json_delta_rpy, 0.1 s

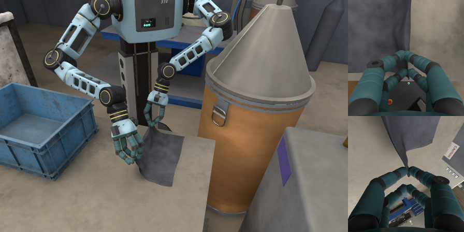R 568 -323 809, 65 0 -76, 58 65 50, 0, tips 18 -4 132, 19 12 132, -19 6 131, -19 -4 132. L 406 -172 795, 24 -44 -87, -65 -73 19, 0, tips 19 2 131, 19 -7 133, -19 -5 131, -19 11 131. Camera 1071 -491 1386, -67 43 -60, 51 86 5

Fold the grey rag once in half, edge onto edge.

{"right": {"position": {"x": -6.3, "y": -6.1, "z": -6.2}, "rotation": {"roll": 1.0, "pitch": -0.8, "yaw": 0.1}, "thumb": {"thumb_x": 0.9, "thumb_y": -0.1, "thumb_z": 1.0}}, "left": {"position": {"x": -5.8, "y": -6.0, "z": -9.5}, "rotation": {"roll": -1.1, "pitch": 0.6, "yaw": 0.0}}}
